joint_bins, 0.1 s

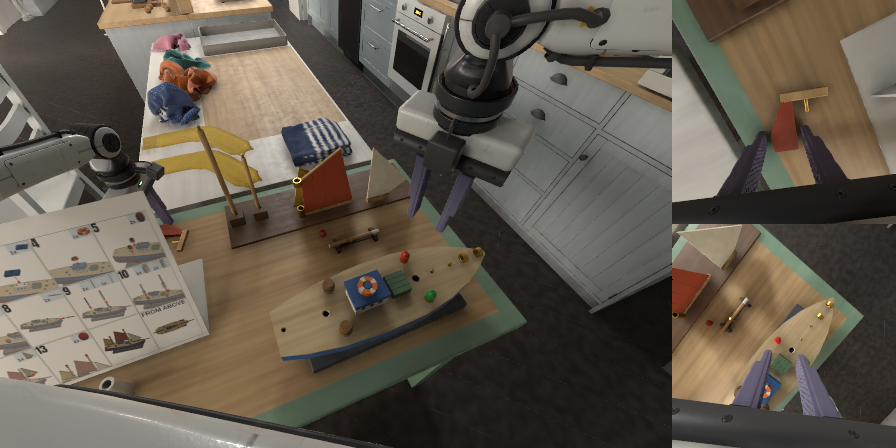R joints 113 24 -102 102 -75 85 -77, 440 -80 258, 8 -4 -100, -48 -88 0, 36. L joints 69 57 -87 54 90 -72 -80, 508 523 14, 0 -1 -100, -97 -22 0, 50. Torso joints 409. Base. Head 9 51. Camera 145 12 572, 62 10 -77, 16 -99 0

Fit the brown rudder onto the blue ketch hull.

128 128 128 128 128 128 128 72 128 128 128 128 128 128 128 92 128 128 128 128 128 128
